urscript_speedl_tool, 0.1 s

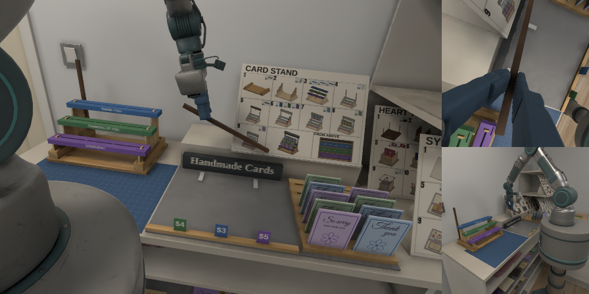R -27 252 708, 26 97 0, -5 1 -100, 10. Base. Camera 478, 4 45 89, 100 -8 0

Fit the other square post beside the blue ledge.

speedl(in_tool([-0.101, -0.071, -0.198, 0.00, -0.69, 0.05]), a=5)
rq_move(254)
set_base([0.000, 0.000, 0.00])
